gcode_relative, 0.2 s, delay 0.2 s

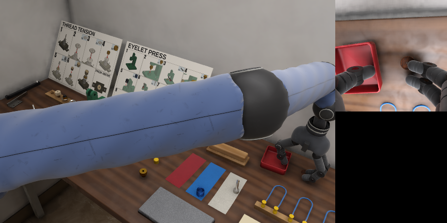R 920 -645 17, 0 10 -100, -5 -99 -10, 59, tips 0 -41 166, 15 40 168, -15 40 168. Base. Camera 103 -750 763, 63 51 -58, 63 -78 0

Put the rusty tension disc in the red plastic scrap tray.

G91 G1 X-1.0 Y-9.7 Z-0.8 A0.1 B0.2 C-2.5 S61.1
M100 (index) 0.0 -1.1 -0.8
